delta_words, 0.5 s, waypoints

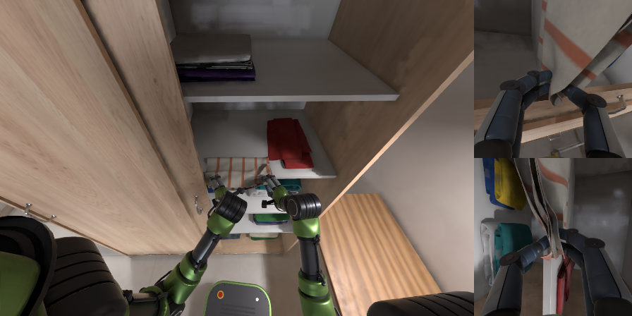R 122 605 399, -38 29 88, -12 -96 27, 1, tips 0 -10 143, 12 9 146, -12 9 146. L -94 605 396, -38 30 88, 12 95 -27, 1, tips 0 9 143, 12 -9 145, -12 -9 145. Base. Head 6 49. Camera 1847, 0 75 66, 100 0 0

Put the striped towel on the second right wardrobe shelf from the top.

R near 18 close 1t500508496i500492497m500492497 L down 2 near 12 close 1t500496499i500504499m500503499 B500500500
